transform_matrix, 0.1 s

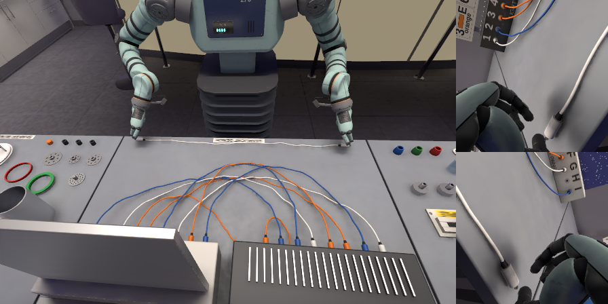R 260 -388 32, 0 -42 -91, 100 0 0, 11, tips 14 23 91, 15 56 91, 6 37 62. L 268 400 32, 0 42 -91, -100 0 0, 11, tips 14 -23 90, 15 -56 91, 5 -37 63. Base. Camera 857 60 634, -65 -10 -75, -8 99 -6
right matrix: -0.001 1.000 0.002 0.260 0.909 0.001 -0.418 -0.388 -0.418 0.001 -0.909 0.032; gripper: 0.011; thumb: 0.014 0.023 0.091; index: 0.015 0.056 0.091; middle: 0.006 0.037 0.062
left matrix: 0.006 -1.000 0.002 0.268 -0.906 -0.005 0.422 0.400 -0.422 -0.005 -0.906 0.032; gripper: 0.011; thumb: 0.014 -0.023 0.090; index: 0.015 -0.056 0.091; middle: 0.005 -0.037 0.063
base: 0.000 0.000 0.000

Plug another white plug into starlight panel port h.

right matrix: 0.002 1.000 -0.001 0.261 0.908 -0.003 -0.418 -0.387 -0.418 0.000 -0.908 0.031; thumb: 0.014 0.022 0.091; index: 0.014 0.056 0.091
left matrix: 0.005 -1.000 0.001 0.269 -0.906 -0.004 0.422 0.400 -0.422 -0.003 -0.906 0.032; thumb: 0.014 -0.022 0.090
